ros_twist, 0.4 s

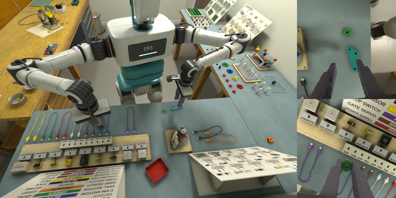R 391 -321 198, 0 0 -100, 2 -100 0, 23. L 340 131 112, 2 0 -100, -98 19 -2, 46. Base. Camera 709 -224 782, -54 23 -81, 36 93 2

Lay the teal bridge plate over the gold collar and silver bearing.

right_twist: {linear: {x: 0.000, y: 0.000, z: 0.000}, angular: {x: 0.00, y: 0.00, z: 0.00}}
right_gripper: {position: 0.000}
left_twist: {linear: {x: -0.045, y: 0.016, z: -0.160}, angular: {x: 0.00, y: 0.01, z: 0.21}}
left_gripper: {position: 0.046}
cmd_vel: {linear: {x: 0.000, y: 0.000}, angular: {z: 0.000}}
